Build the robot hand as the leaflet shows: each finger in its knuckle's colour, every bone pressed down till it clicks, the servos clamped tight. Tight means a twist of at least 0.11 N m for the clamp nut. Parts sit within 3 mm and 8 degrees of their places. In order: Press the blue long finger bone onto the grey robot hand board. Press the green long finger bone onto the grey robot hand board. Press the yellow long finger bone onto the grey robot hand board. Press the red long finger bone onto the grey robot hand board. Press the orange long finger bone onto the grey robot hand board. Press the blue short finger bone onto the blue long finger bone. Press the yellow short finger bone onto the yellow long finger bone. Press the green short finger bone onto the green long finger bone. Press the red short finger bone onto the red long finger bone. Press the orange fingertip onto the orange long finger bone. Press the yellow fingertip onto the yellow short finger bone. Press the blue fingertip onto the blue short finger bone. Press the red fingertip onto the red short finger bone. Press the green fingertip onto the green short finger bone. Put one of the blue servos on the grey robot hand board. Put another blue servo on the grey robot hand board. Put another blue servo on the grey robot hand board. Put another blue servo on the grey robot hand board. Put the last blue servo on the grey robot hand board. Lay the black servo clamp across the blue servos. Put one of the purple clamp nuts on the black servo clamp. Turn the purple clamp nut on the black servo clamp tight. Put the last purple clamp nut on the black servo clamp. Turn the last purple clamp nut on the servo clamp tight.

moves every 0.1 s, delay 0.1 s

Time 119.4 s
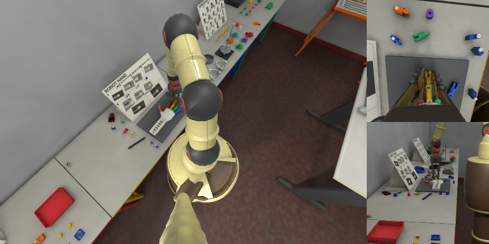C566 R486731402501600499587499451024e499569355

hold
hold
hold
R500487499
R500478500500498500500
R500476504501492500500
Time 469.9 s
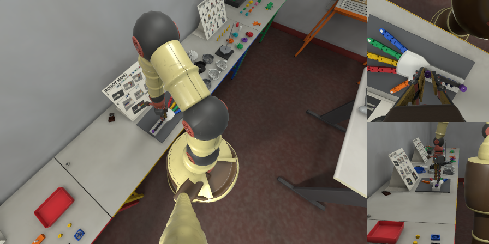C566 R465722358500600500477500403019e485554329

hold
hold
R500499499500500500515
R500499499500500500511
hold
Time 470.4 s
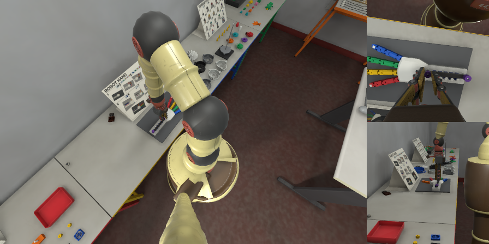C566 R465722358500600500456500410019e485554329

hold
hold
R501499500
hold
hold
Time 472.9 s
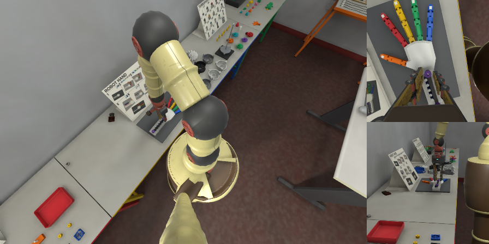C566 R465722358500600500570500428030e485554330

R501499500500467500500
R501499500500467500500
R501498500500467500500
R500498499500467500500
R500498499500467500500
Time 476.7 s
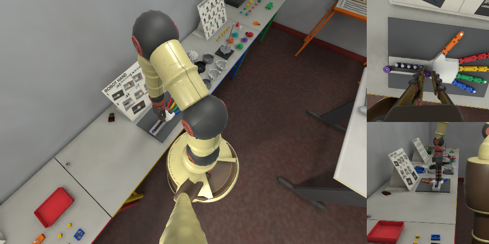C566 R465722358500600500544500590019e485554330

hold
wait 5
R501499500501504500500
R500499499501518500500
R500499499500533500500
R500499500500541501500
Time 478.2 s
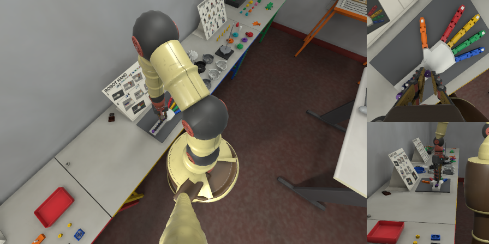C566 R465722358500600501598500521019e485554330

R500498500500543500500
R500498500500543501500
R501498500501543501500
R501498500501543500500
R500498499500543500500
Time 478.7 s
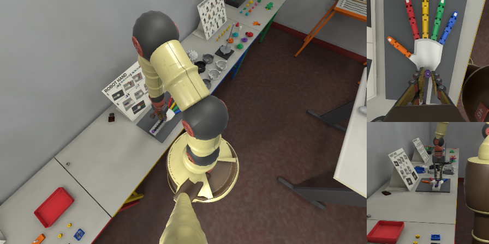C566 R465722358500600500586500449019e485554330

R500498499500543501500
R501498499500543501500
R501498499500543500500
R501498499500543500500
R501498499500542500500
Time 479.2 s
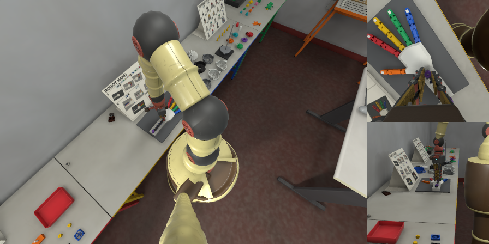C566 R465722358500600500528500404019e485554330

R501498499500542500500
R501498499500543500500
R501498499500540500500
R501498499500525500500
hold
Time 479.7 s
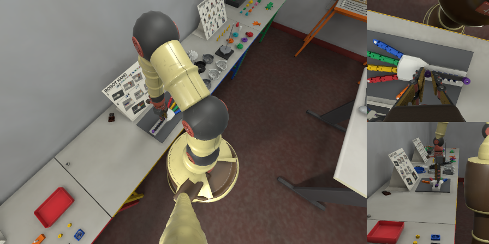C566 R465722358500600500459500409019e485554329

hold
R501499499500500500515
R501499499500500500511
hold
hold
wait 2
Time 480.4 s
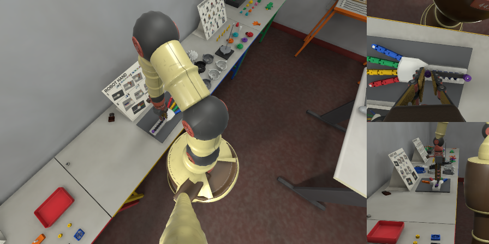C566 R465722358500600500456500410021e485554330

R500498500
hold
hold
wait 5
R501499500500497500500
R501499500500486500500
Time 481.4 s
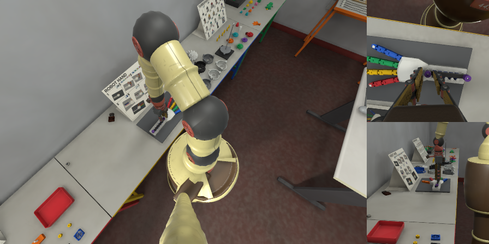C566 R465722358500600500456500410030e485554330

R501499500500474500500
R501498499500468500500
R501498499500467500500
R501498499500467500500
R501499499500467500500
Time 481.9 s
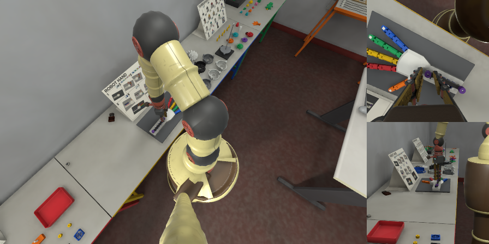C566 R465722358500600500495500400030e485554330

R501499499500467500500
R501499500500467500500
R501498500500466500500
R500498500500466500500
R500498499500467500500
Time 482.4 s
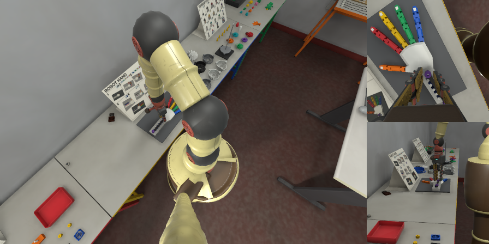C566 R465722358501600500551500414030e485554330

R500499499500467500500
R501499499500467500500
R501499500500467500500
R501498500500467500500
R501498500500467500500
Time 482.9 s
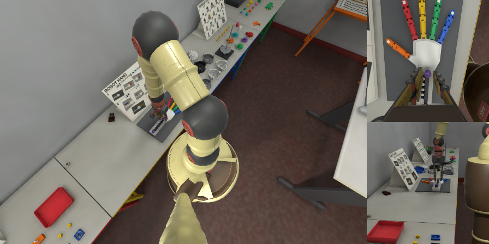C566 R465722358501600500590500456030e485554330

R501499499500467500500
R501499500500467500500
R501499500500467500500
R500498500500467500500
R501499499500467500500
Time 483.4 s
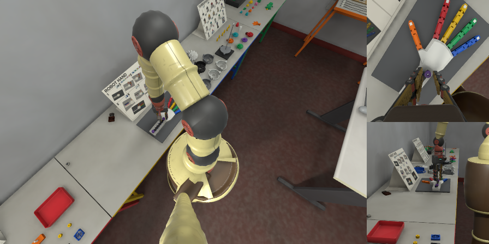C566 R465722358500600501599500513030e485554330

R501499499500467500500
R501499499500467500500
R501498500500466500500
R501498500500466500500
R501499500500467500500
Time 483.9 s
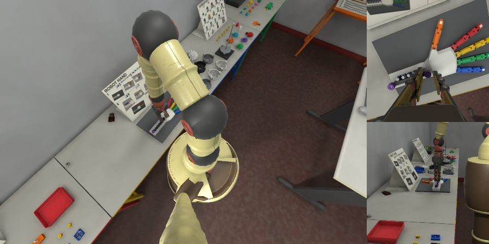C566 R465722358500600501576500565030e484554330

R501499499500470500500
R501499499500481500500
hold
hold
hold
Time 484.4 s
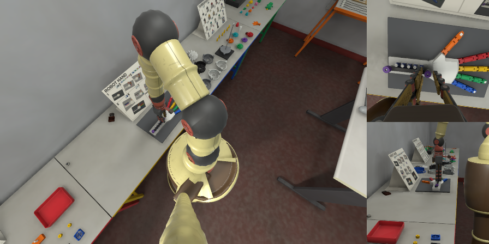C566 R465722358500600500544500590030e484554330

R500498499
hold
hold
hold
R501499500500500500470
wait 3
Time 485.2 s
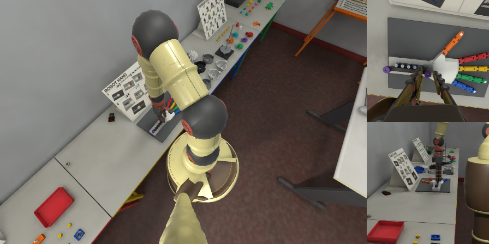C566 R465722358500600500544500590029e484554330

hold
hold
hold
hold
hold
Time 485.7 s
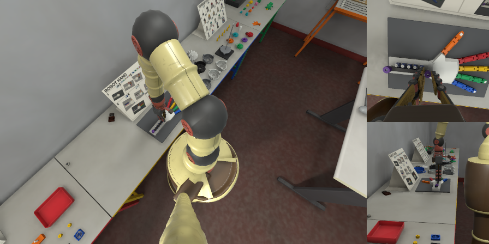C566 R465722358500600500544500590019e484554330

hold
hold
hold
hold
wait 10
R501498499501504500500
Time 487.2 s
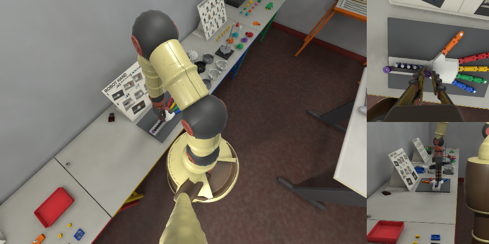C566 R465722358500600500544500590019e484554330

R501498499501518500500
R501498499500533500500
R501499499500541501500
R501499499500543501500
R501499499500543501500
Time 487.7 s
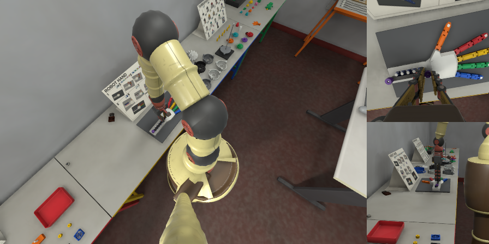C566 R465722358500600501574499567019e485554330

R500498499500543500500
R500498499500543500500
R500498499500543500500
R501498500500543501500
R501498500500543501500
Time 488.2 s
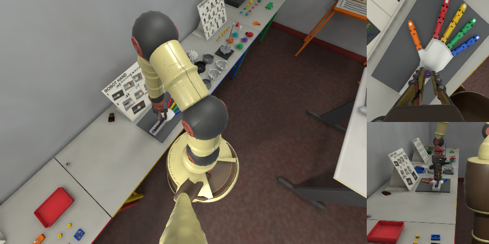C566 R465722358501600501600499499019e484554329

R501498500500543501500
R500498500500543500500
R500498500500543500500
R500498500500543500500
R500498500500543501500
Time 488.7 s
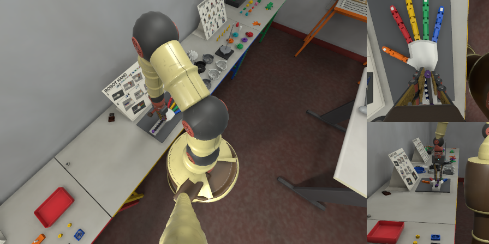C566 R465722358501600500572500431019e485554330

R500498499500543501500
R500498499500543500500
R500499500501543500500
R500499500501543500500
R501498500500542501500
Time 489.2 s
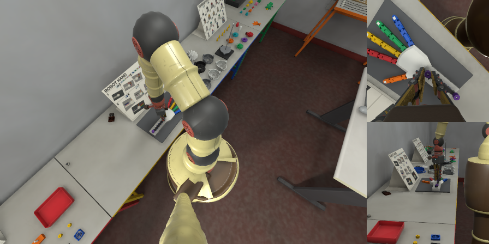C566 R465722358501600500506500400019e485554330

R501498500500539501500
R501498500500525500500
hold
hold
R501499499500500500515
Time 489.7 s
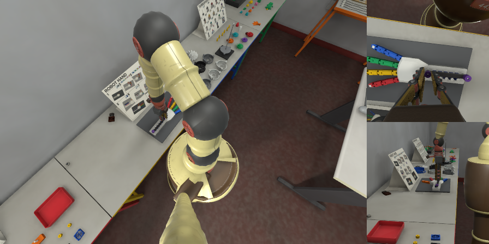C566 R465722358500600500456500410019e485554330

R501499499500500500511
hold
hold
hold
R501498500
hold
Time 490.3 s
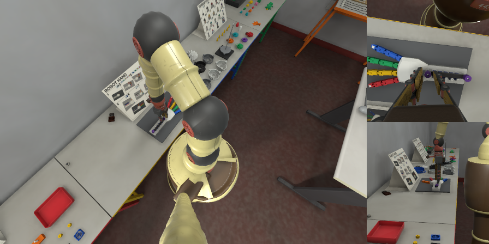C566 R465722358500600499456500410030e485554330

hold
hold
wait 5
R500499499500497500500
R500499499500486500500
R501499499500474500500
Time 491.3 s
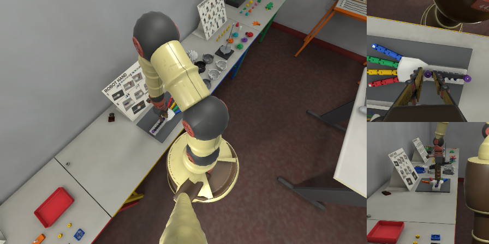C566 R465722358500600499459500409030e485554330

R501498500500468500500
R501498500500467500500
R500498500500467500500
R500499499500467500500
R501499499500467500500
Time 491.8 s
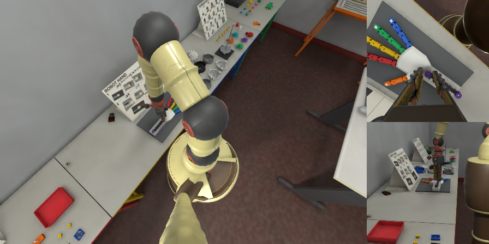C566 R465722358501600500513500401030e485554330

R501499499500467500500
R501499499500466500500
R501498500500466500500
R501498500500467500500
R501498500500467500500
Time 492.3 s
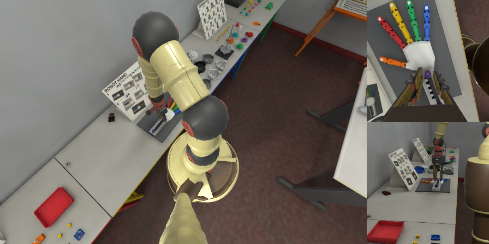C566 R465722358501600500566500425030e485554330

R501499499500467500500
R501499499500467500500
R501499499500467500500
R500499500500467500500
R500499500500467500500
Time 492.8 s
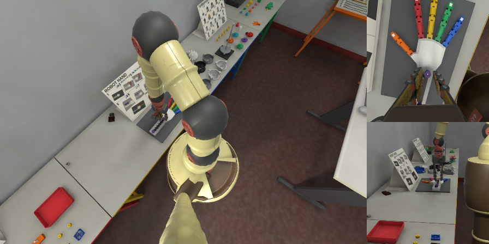C566 R465722358501600501596499473030e484554330

R500498500500467500500
R501498499500467500500
R501498499500467500500
R501499499500467500500
R501499500500467500500
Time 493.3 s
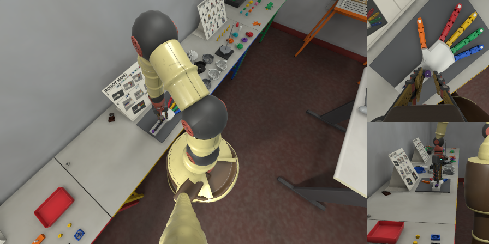C566 R465722358500600501595499530030e484554330

R501499500500467500500
R501499500500467500500
R501499499500467500500
R501498499500467500500
R500498500500469500500
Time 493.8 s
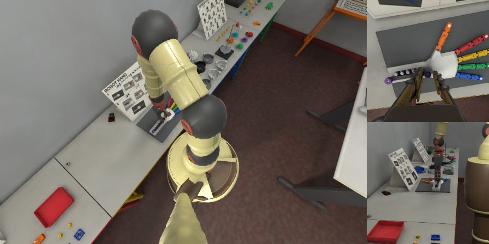C566 R465722358500600501564499577030e484554330

R500498500500481500500
R501499499500493500500
R501499499
hold
hold
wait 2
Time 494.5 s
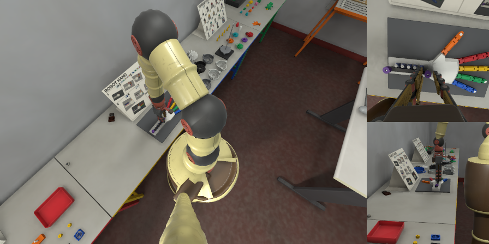C566 R465722358500600501545499590030e484554331

R500498500500500500470
hold
hold
hold
hold
hold
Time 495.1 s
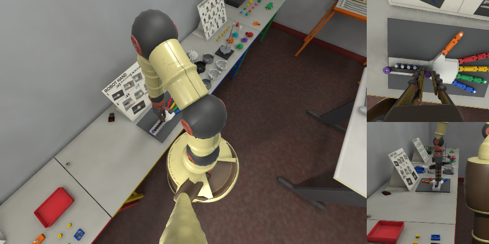C566 R464722358500600501544499590020e484554331

hold
hold
hold
hold
hold
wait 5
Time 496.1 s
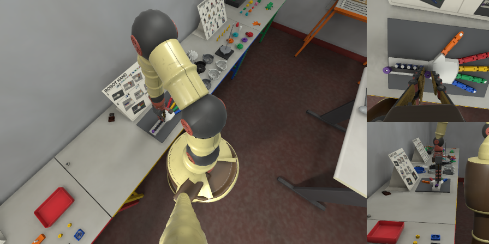C566 R464722358500600501545499590019e484554331

hold
hold
hold
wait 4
R501499500501503500500
R501499500501518500500
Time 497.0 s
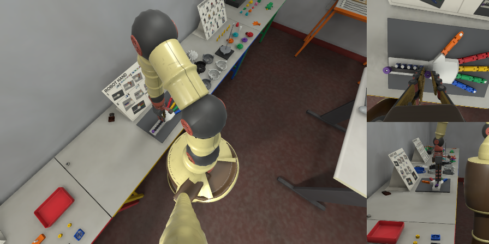C566 R464722358500600501545499589019e484554331

R501499500500533501500
R501499500500541501500
R501499499500543500500
R501499499500543500500
R501499499500543500500
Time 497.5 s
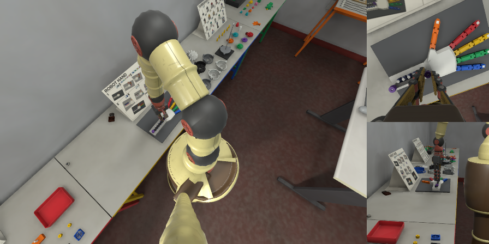C566 R465722358501600501587499549019e484554330

R501499499500543501500
R501499499500543501500
R501499499500543500500
R501499499500543500500
R501499499500543500500
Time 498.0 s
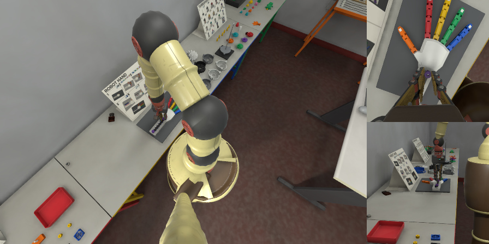C566 R465722358501600501597499476019e484554330

R501498499500543500500
R501498499500543501500
R501498499500543501500
R501498499500543500500
R501498499500543500500
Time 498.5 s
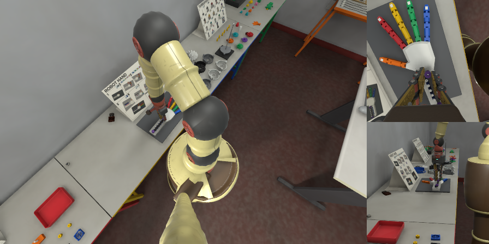C566 R465722358501600500555500416019e485554330

R501498499500543500500
R501498499500542500500
R501498499500542500500
R500499499500543500500
R500499499500539500500
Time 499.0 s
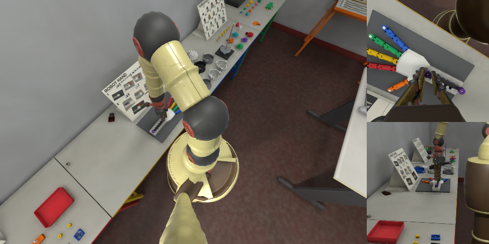C566 R465722358500600499484500401019e485554330

R500498500500525500500
hold
hold
R500498500500500500514
R500498500501500500511
hold
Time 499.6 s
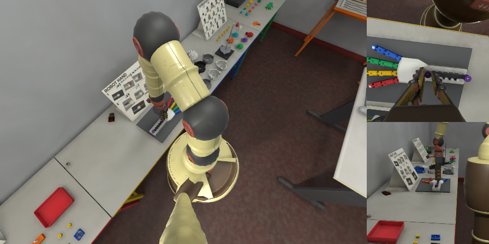C566 R465722358500600499456499410019e485554330

hold
R501499499
hold
hold
hold
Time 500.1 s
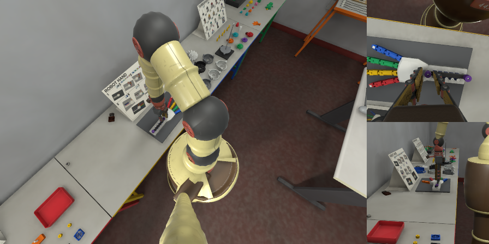C566 R465722358501600500456500410030e485554330

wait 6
R501498500500500501470
hold
hold
hold
hold
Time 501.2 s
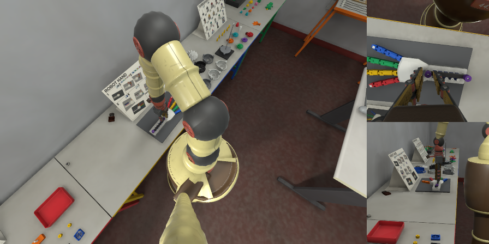C566 R465722358500600500456500410027e485554330

hold
hold
hold
hold
hold
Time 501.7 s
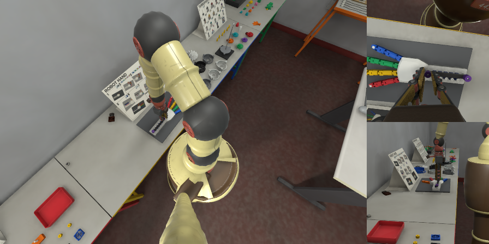C566 R465722358500600500456500410019e485554330

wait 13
R501499500500500500514
R501499500500500500511
hold
hold
hold
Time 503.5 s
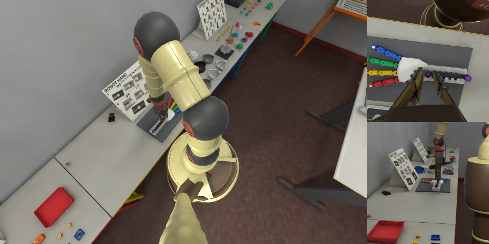C566 R465722358500600500456500410033e485554330

hold
hold
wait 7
R501498499500497500500
R501498499500486500500
R500498499500474500500
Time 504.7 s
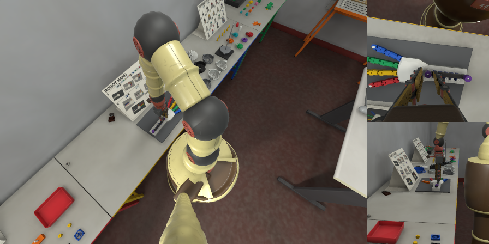C566 R465722358500600500457500410030e485554330

R500499499500468500500
R500499499500467501500
R501499499500467501500
R501498500500467500500
R501498500500467500500
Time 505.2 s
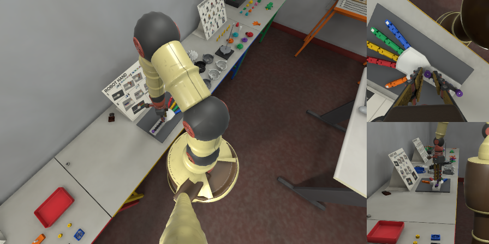C566 R465722358499600500507500400030e486554329

R501499500500467500500
R501499500500467500500
R501499500500466500500
R500498500500466500500
R500498499500467500500
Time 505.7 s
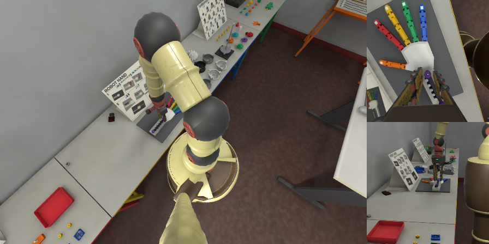C566 R465722358500600500561500420030e485555329

R500498499500467500500
R501499499500467501500
R501499499500467501500
R502499499500467500500
R501499500500467500500
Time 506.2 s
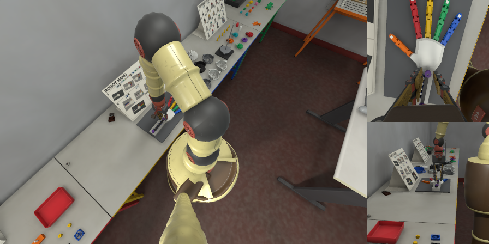C566 R465722358499600499594500467030e486555329

R501499500500467500500
R501499499500467500500
R501498499500467500500
R501498499500467500500
R501498500500467500500
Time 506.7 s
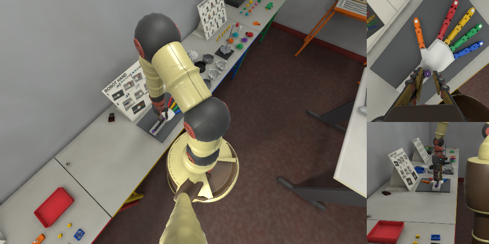C566 R465722358500600499597500524030e486555329

R501499499500467500500
R500499500500466500500
R500499499500466500500
R500498500500467501500
R501498499500470501500
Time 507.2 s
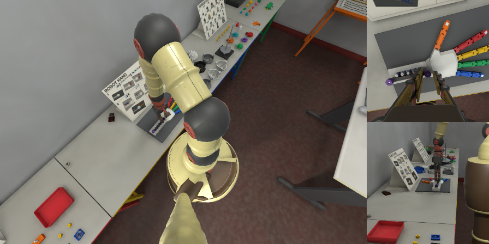C566 R465722358501600499567500574030e485555329

R501499500500481500500
R501499499
hold
hold
hold
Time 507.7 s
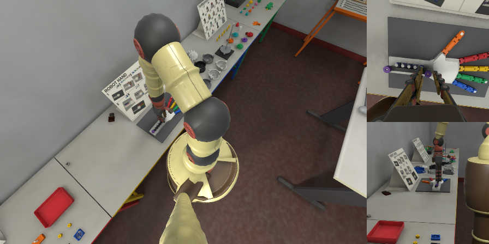C566 R465722358501600499544500590030e486555329

hold
R501499500
hold
hold
R501498499500500500470
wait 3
R500499500
hold
